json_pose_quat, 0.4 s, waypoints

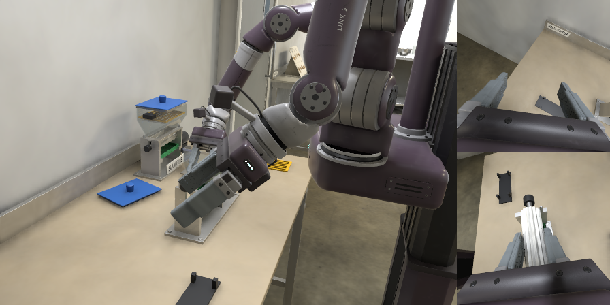R 436 21 158, -1 70 -72, 100 0 -1, 39. L 275 467 316, 70 26 -67, 34 -94 -1, 94. Base. Camera 71 936 570, 28 -90 -34, -95 -32 6
{"right": {"position": [0.436, 0.021, 0.158], "rotation": [0.269, -0.658, -0.653, -0.263], "gripper": 0.039}, "left": {"position": [0.275, 0.467, 0.316], "rotation": [0.074, -0.900, -0.156, -0.400], "gripper": 0.094}, "base": [0.000, 0.000, 0.000]}

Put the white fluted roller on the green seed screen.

{"right": {"position": [0.436, 0.021, 0.143], "rotation": [0.268, -0.658, -0.653, -0.262], "gripper": 0.000}}
